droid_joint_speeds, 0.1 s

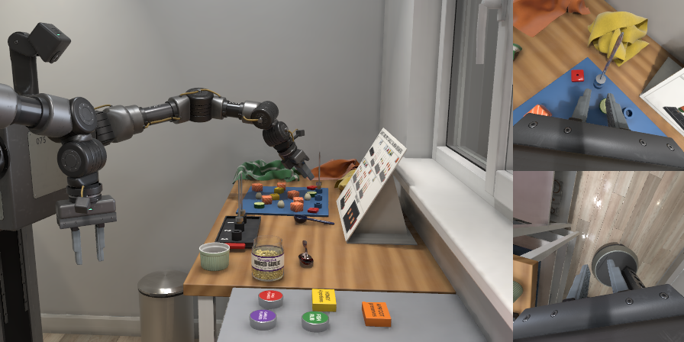R joints 125 41 -115 134 -72 18 45, 400 -268 102, 0 0 -100, -71 -71 0, 32. L joints 109 58 -123 62 -54 -14 -40, 644 710 79, 44 46 -77, 72 -69 0, 28. Torso joints 657. Base. Camera 1056 -1172 511, -30 93 -21, 95 31 0

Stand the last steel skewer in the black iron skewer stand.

[0.00, -0.01, 0.00, 0.00, 0.00, 0.00, 0.01, 0.71, -0.02, -0.01, -0.01, -0.04, 0.02, 0.02, -0.02, 0.75, 0.000, 0.000, 0.000, 0.00]
